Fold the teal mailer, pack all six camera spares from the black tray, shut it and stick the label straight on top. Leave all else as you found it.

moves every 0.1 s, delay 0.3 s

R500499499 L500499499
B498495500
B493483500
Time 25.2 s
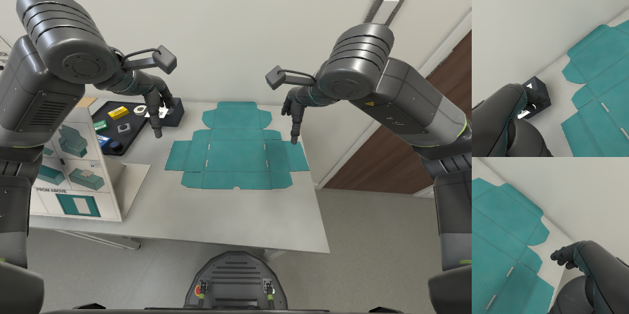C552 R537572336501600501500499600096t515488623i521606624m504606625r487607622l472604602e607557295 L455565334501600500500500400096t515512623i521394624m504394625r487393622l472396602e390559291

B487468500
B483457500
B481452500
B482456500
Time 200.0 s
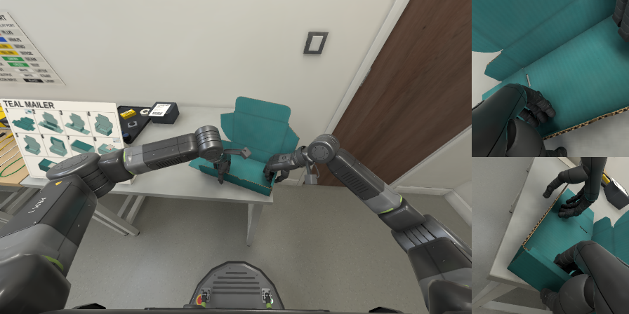C548 R537627336501600502406500535003t515540622i521558624m504558624r488558620l473558609e610598276 L489626339495596473480472406045t515483624i521423626m504423625r487424622l472421609e411577304

Li500498501
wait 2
R498507500498500498500 Li500498500
R498508500498500497500
R498509500497500495500
R498509500497500494500 Li501499500
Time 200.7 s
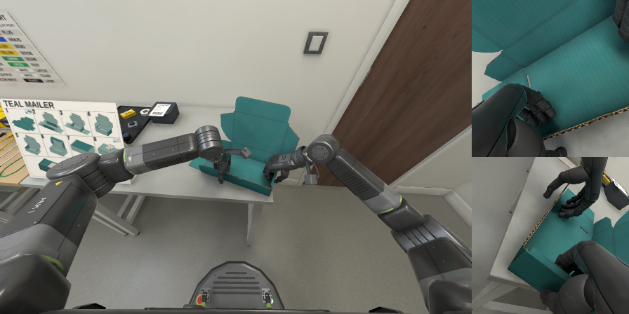C548 R537627336501600502406500534004t515539623i519558624m504557624r488558620l473558609e610598276 L489626340495596473480472406045t515483624i521423626m504423625r487424622l472421609e411577304

R498510500497500494500
R498510500497500495500t504529485i501488495m500493497r500500501
R499510499497500496500
R499510499497500497500 Li500500501
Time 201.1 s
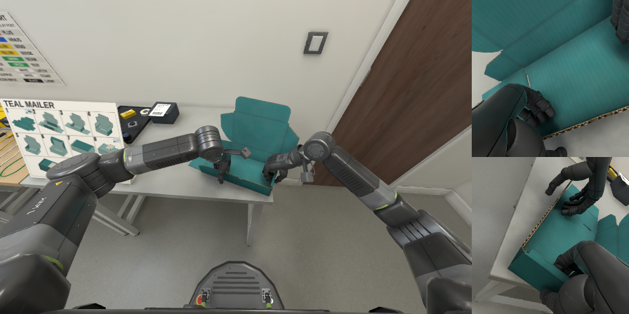C548 R537627336508600499406508534004t515538623i519557623m504556623r488557619l473558609e608597279 L489626340495596473480472406045t515483624i521423625m504423625r487424622l472421609e411577305

R499510499498500498500m501494498r500498500
hold
hold
R500510499499500499500 Li501500500
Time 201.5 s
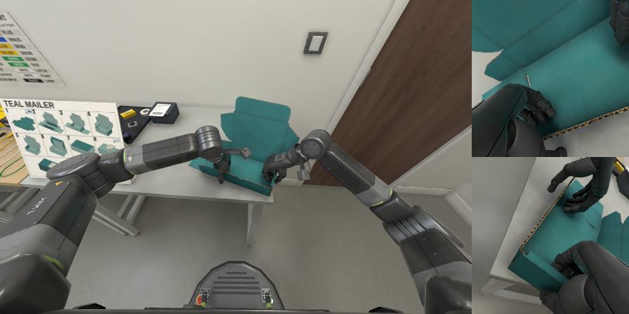C548 R537627336511599497407512534003t515538623i521556623m503556623r488557621l473558609e607597281 L489626340495596473480472406045t515483624i521423626m504423625r487424622l472421609e411577305

hold
Li500500499
hold
hold
Li500501500
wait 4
R500506498t502516494i499494498m500497499 Li500502501
R500503498t500501500i500499500m500499500r500499500
R500500499t500499500i500501500m500501500r500501500l500501500
R500498499i501500500m500500499
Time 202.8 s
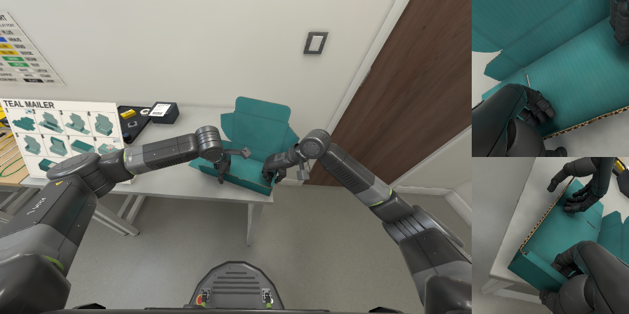C548 R537627336512599497407512534004t515538623i521557623m504557623r488557621l473558609e607597281 L489626340495596473480472406044t515483624i521423625m504423625r487424622l472421609e411577304

R500496499i500501500m500501500l500502500
Rt500501500r500501500 Li500499500
R500496499t500492500i500507500m500507500r500508500l500508500
Rt500489500i500511501m500510501r500510500l499511500 Li500498500
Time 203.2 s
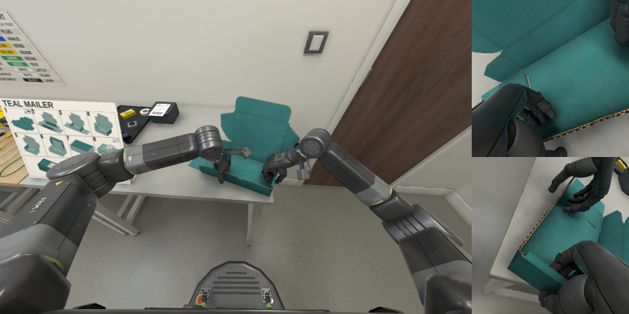C548 R537627335512599496407513534008t515536623i522559624m504558623r488557621l473559609e607596281 L489626339495596473480472406043t515483624i521426626m504423625r487424622l472421609e411577304

Rt500490501i499513501m500511501r500509501l500509500
Rt500495501i499511501m500508501
Rt500499501i500503501m500505501 Li500498500
Ri500497500m500500501
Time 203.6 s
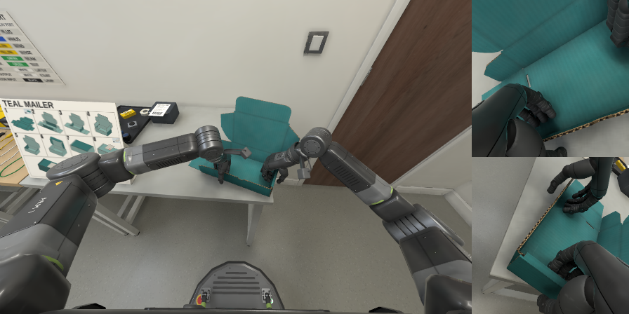C548 R537626335512599496407513534025t515528623i522568624m504567624r488566621l473568609e607596281 L489626339495596473480472406044t515483624i521425625m504423625r487424622l472421609e411577304

Ri500494500m500497500
Ri500495500m500496500 Li500498500
hold
Ri500497500 Li500497500
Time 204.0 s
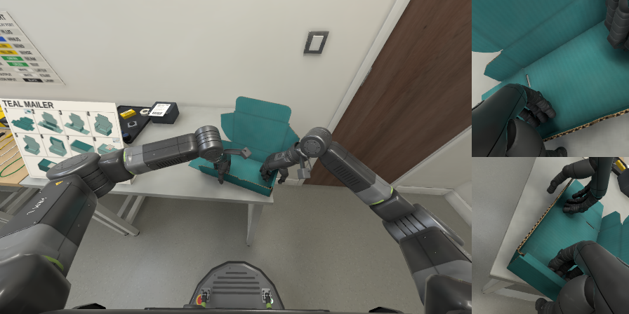C548 R537626335512599496407513534032t515525625i521572625m504572626r488569622l473570609e607596281 L489626339495596472480472406044t515483624i521425625m504423625r487424622l472421609e411577304

Ri500497500 Li500497501
hold
hold
Ri500498499
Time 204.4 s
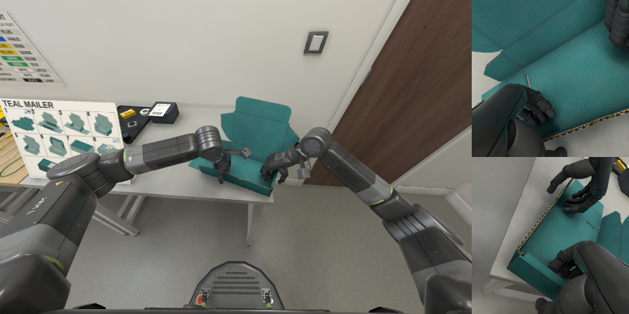C548 R537626335512599496407513534029t515525625i521569626m504569626r488569622l473570609e607596281 L489626339495596472480472406044t515483624i521424625m504423625r487424622l472421609e411577304

R500499499501501501500t500506500m500494500r500494500l499495500 L499497498t500504500i500493500m500497500r500496500l501496500
R500499499502502504500 L499487498i500492500
R501499499503503505500t500506500i500499500m500499500r500494500l500495500 L499477498t500505500i500490500m500495500r500495500l500495500
R501499498502503505500t500500499i500501500m500499499r500496500l500496500 L499470498t500505500i500495500m500494500r500494500l500495500
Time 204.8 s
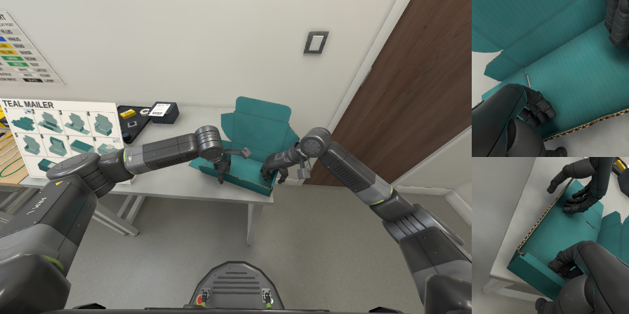C548 R537626335512599496407513534028t515525625i521568626m504569626r488568622l473570609e607596281 L489626339495596472480472406044t515483624i521424625m504423625r487423622l472421609e411577304

R501499498502502504500t501512496i500495499m500495498r500498499 L497469496500499499500t500505500i500498500
R500500499t502525490i499488496m500492497r500495498 L495469496501499497500t500506500i500498500m500494500r500494500l501497500
Rt504533485i499483494m500490496r500494498 L492470495501498495500l500496500
Rt503523489m500491496r501494498 L489471494502497492500t500506500i500495500m500494500r500494500l500496499
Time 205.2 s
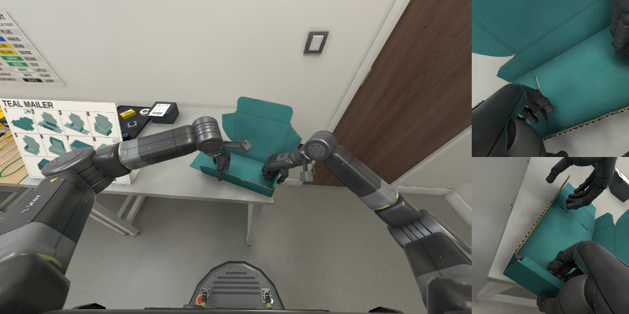C548 R537626335505600499408505538019t515531624i521567625m504564625r488562622l472563609e609597277 L488616338495596472480472406059t515490624i521414625m504416625r487416622l472414609e410572305

Rt502519492i500487496m501491497r501494498l500499500 L486475493503496490500t500504500i500497500m500497500r500497500l500497499
Ri500486496m501491497 L485480492503495489500t500507500i500494500m500494500r500494500l500494498
Rt502521490i500485495m501491496l500498500 L483487491503495488500t500504500i500497500m500497500r500497500l499494498e470500479
Rt501522489m500490496r500497499l500497500 L482493489503495487500t500506500i500494500m500494500r500494500l499493497
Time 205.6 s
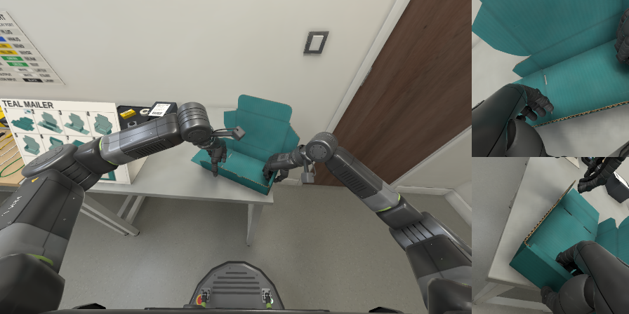C548 R537626335505600500408504538004t516542621i520561623m504560624r488559621l472563609e609597277 L486606337503597474481476405070t515495624i521411626m504411625r487410622l473411609e406570303

L479497487503494487500
L475498486502493486500t500506500i500494500m500493500r500493500l500494497
Rt501523489i499484494m501490496r500497499l500499500 L472498486503493485500m500496500r500496500l500495498
L472498485503493484500t501505500i500496500m500495500r500495500l500494497
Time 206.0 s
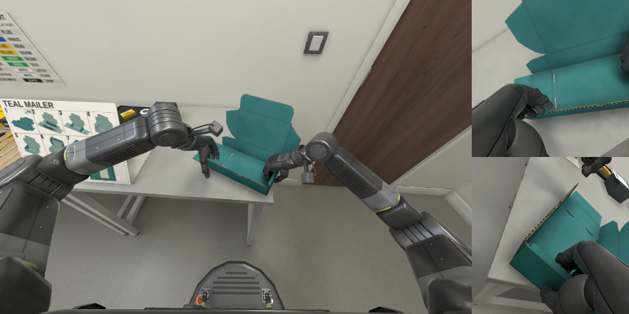C548 R537626335505600500408504538004t517541621i521561624m504559624r488558621l472560609e609597277 L479601333523595481485484402084t515503624i521404626m504404625r487403622l472405607e391571292

R499499500500499500500 L474499486503493485500i500497500
R499499503500496500500 L476499489503493486500
R498499506500492500500 L480500493503494487500t500503499i500497499m500495500r500496500l499497498
R498499508500490500500 L483502496503494487500m500496500
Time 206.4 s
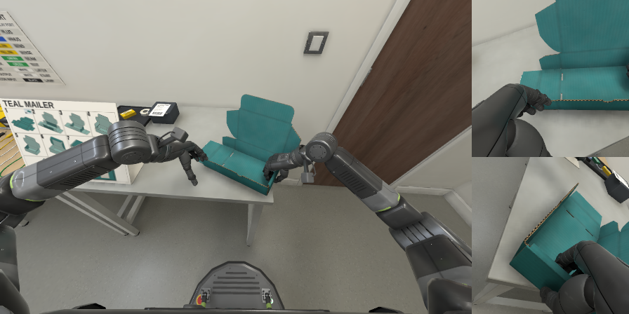C548 R537627335505600499408504538003t517541622i520560624m505559625r488557620l473559609e610597277 L470600328542590487491490401095t515508624i521398625m504399625r487398622l472399604e379572278

R497499508500489500500 L485505498502494488500
R497499509500488500500 L485507499503493488500l501500500
R497499509500487500500 L486508499503493489500l501501501
R497499509500487500500 L487510498503493490500i500499500
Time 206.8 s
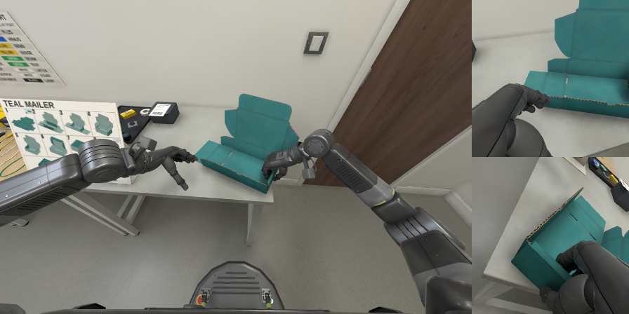C548 R536627338504600500404504526003t517541622i520560624m505558624r488556620l473559609e607597281 L462601326560580496499495400096t515512623i521395625m504394626r487393622l472396602e368567258

R497499509500487500500 L488511498503493490500l500499500
R497499508501487500500t499523489i500483493r500500501 L490512498502493490500
R497499507501487500500 L492512499502494491500
R497499507500487500500r500499500 L495512499502495492500
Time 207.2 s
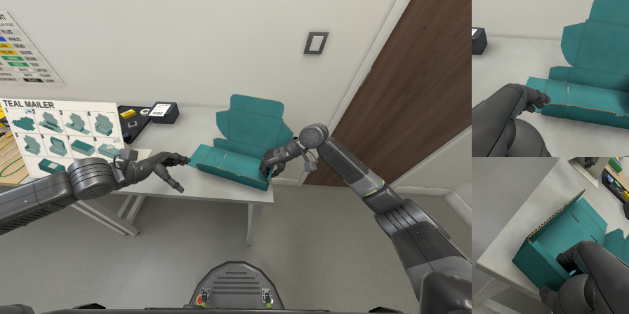C548 R535626342504600500400504509003t517541622i520561624m505558624r488555620l473559609e603596286 L457604326571570506509499400096t515512623i521394624m504394625r487393622l472397603e365563248

R497500507500488500500m500490495r500497499 L498513498502496493500
R496500507500487500500 L500513497501496493500
R497499506500487499500 L503513496501497494500
R497498506500487500500 L504514495501497494500
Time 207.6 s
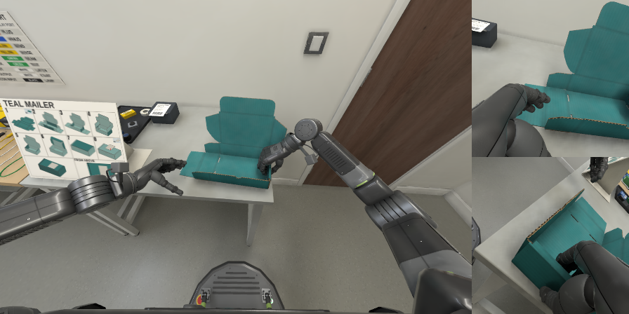C548 R534626345504600501400504493003t517541622i520560624m505558624r488555621l473559609e599594289 L455608326577562512515501401096t515512623i521394624m504394625r487393622l472397603e365563245

R497499505500487500500 L505514495501497495500
R497500504500488500500t498523489 L504512495501497496500
R497499503500490500500 L504507497
R498499503500493500500 L502503498
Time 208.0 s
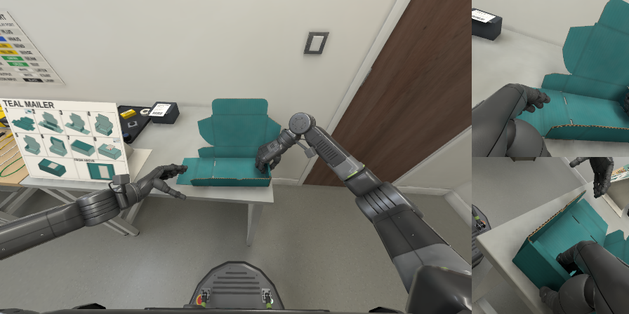C548 R532626348504600502403504475003t517541622i520560624m504557624r487554620l473559609e594592294 L456614325582555516519500402096t515512623i521394624m504394625r487393622l472397603e365566243

R499499502501495500500 L501500499500500500500
L501499499
hold
Rt497523489r501498499
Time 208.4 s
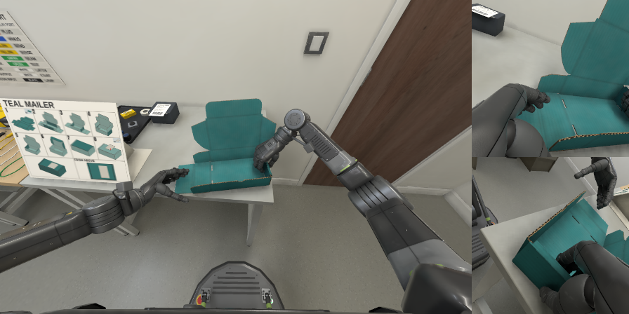C548 R531627350503600503407504463003t517541622i520560624m504557624r487554620l473559609e590591298 L457617324583553518521501402096t515512623i521394624m504394625r487393622l472397603e366571241

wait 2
R501499499
L501499500
L502499500
Rt496522490
hold
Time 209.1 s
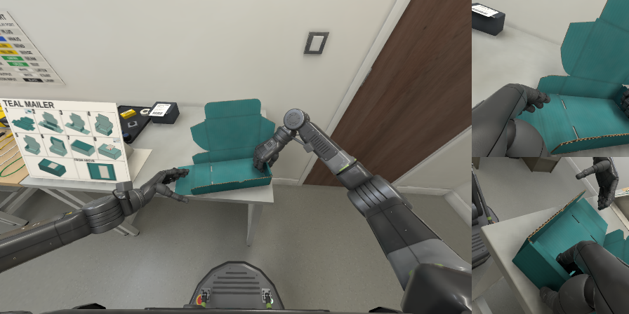C548 R531626350503600503407504462003t517541622i520560624m504557624r488554620l473559609e590591298 L457617324583553518521500402096t515512623i521394624m504394625r487393622l472397603e366571241

hold
hold
hold
hold
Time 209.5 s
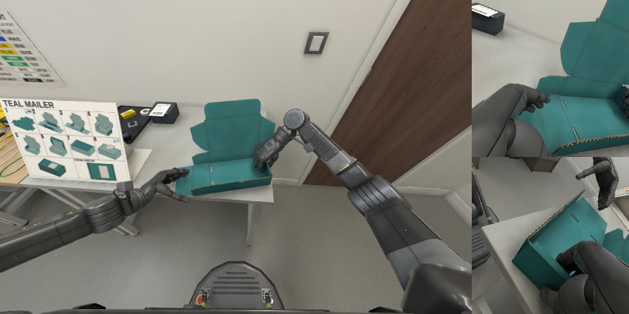C548 R531627350503600503407504462003t516541622i520560624m504557624r488554620l473559609e590591298 L457617324583553518521500402096t515512623i521394624m504394625r487393622l472397603e366571241

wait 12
Rt495522490i500483493
hold
hold
hold
hold
hold
hold
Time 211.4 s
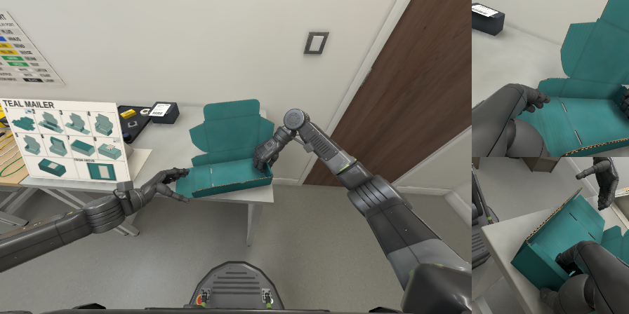C548 R531627350503600503407504462004t516540623i521560624m504557624r488555620l473559609e590591298 L457617324583553518521500402096t515512623i521394624m504394625r487393622l472397603e366571241

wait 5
Lt500501500i500499500
Lt500507497i500492496m500495497r500498499
Lt500515492i500485491m500488493r500491495l499494496
Lt502519487i500480486m500480487r500485490l498487490
Lt499517487i500482485m500482486r501484489l498484487
Lt499510491i500489489r500485488l498484485
Lt496504496m500494495r500490492
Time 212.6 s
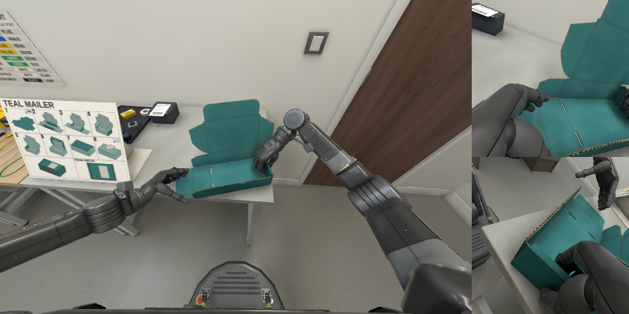C548 R531627350503600503407504462004t516540623i521560624m504557624r488555620l473559609e590591298 L457617324583553518521500402096t515523618i521385620m504386621r487388619l472395602e366571241

Lt498501498r500494495
Rr500496498 Lt501501499r500498498l499496496
R501500499 L502501501500499500500l499496496e501502503
R501501499 L504503505500496499500e503511503
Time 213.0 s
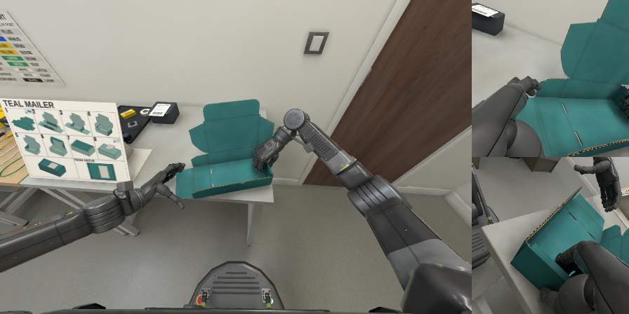C548 R531627350503600503407504462004t516540623i521560624m504557624r488555620l473559609e590591298 L457617324583553518521500402096t513536607i521370607m504370608r487370606l471379588e366571241

R501503500 L507505508501493498500e506521503
R501503500 L508506511501491498500
L509507512501491498500
R501503500 L508506514500492499500
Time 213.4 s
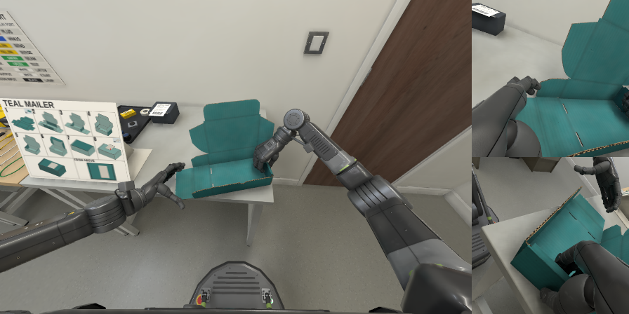C548 R531627350503600503407504462003t516540623i521559624m504557624r488554620l473559609e590591298 L458617326583552521525500403096t515536606i521370607m504369608r487369604l470376585e367575242

L507505515500493499500
L505503517500494500500
L504503516500495500500
L504502516500496500500
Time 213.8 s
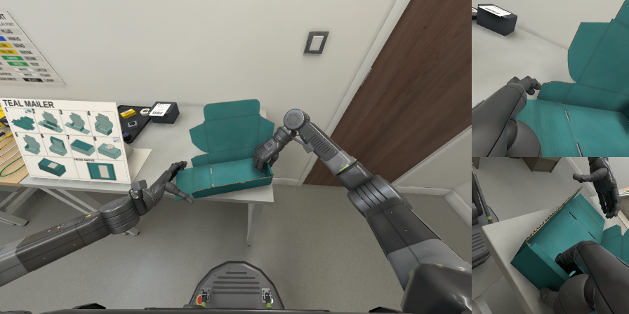C548 R531627350503600503407504462003t516540623i521559624m504557624r488554620l473559609e590591298 L461620330581550530535500406096t515536606i521370607m504369608r487369604l470376585e371583244

L503502514500499500500
L502500513500501500500
L502499510500504501500
L503499508500506501500
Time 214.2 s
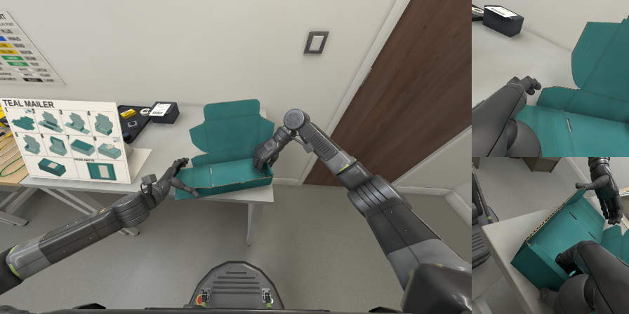C548 R531627350503600503407504462003t516540623i521559624m504557624r488554620l473559609e590591298 L462621338579549536541500409096t515537606i521370607m504369608r487369604l470376585e375591248

L505499505500507500500
L507499503500508500500
L509499502500509500500
L509499502500508500500
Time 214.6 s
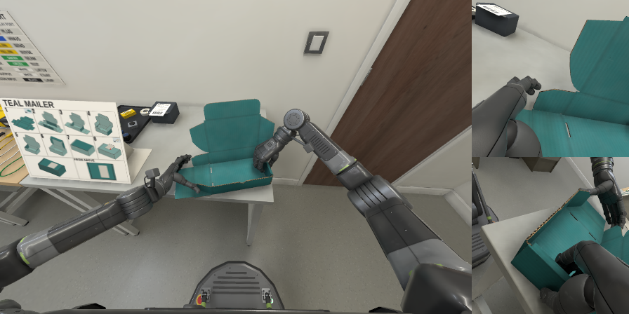C548 R531627350503600503407504462003t516540623i521559624m504557624r488554620l473559609e590591298 L463621341581550531536500407096t515537606i521370607m504369608r487369604l470376585e375589252

L507499502500505500500
L504498501t500499499
hold
hold
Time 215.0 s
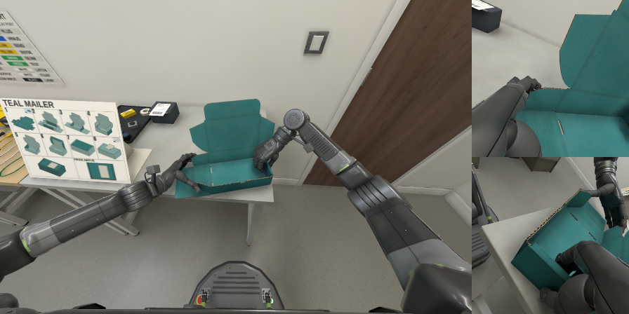C548 R531627350503600503407504462003t516540623i521559624m504557624r488554620l473559609e590591298 L466621342584549523526500403096t515537606i521370607m504369608r487369604l470376585e375587255

hold
L506500499500502500500
R501502499 L511500498500503500500
L514500498500503500500t501501500
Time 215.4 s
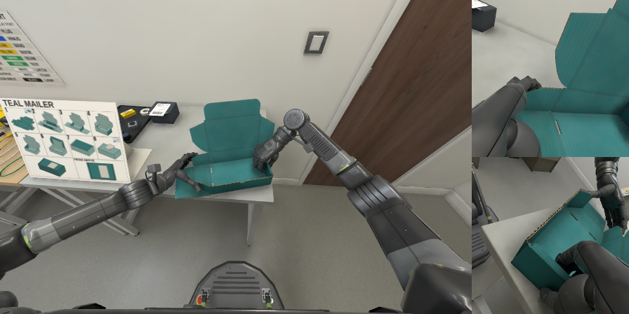C548 R531627350503600503407504462003t516540623i521559624m504557624r488554620l473559609e590591298 L466621342584549521524500403096t514536606i521370607m504369608r487369604l470376585e375586256

R501501499 L515499499500502500500
L515499499i500501501
L515499499t501500500
L513499500i499502501e506505507
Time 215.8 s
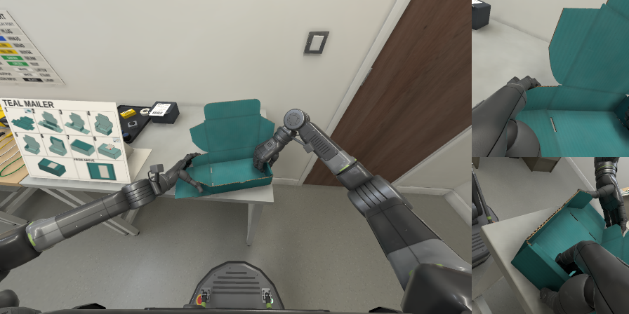C548 R531627350503600503407504463003t516540623i521559624m504557624r488554620l473559609e590591298 L470621341585549518521500402096t514536606i521369606m504369608r487369604l470376585e376588258

L513499500e506504508
Rm500492496 L512499501t502500501i499502501
L512500501
L510499501
